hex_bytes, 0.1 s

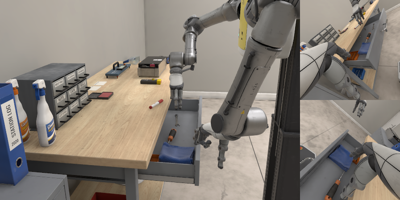R 133 478 1378, 0 100 0, -13 0 -99, 104, tips 9 -10 133, 25 112 135, 7 113 135, -11 43 72. L 186 470 842, -13 97 23, 49 26 -83, 104, tips 9 10 133, 26 -112 135, 7 -112 135, -11 -44 71. Camera 688, -1 32 95, 100 3 0

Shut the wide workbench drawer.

80080180080080080000E8008008008008008008008008008008008008597F08708167F6803000800800800800800800800800800800800800
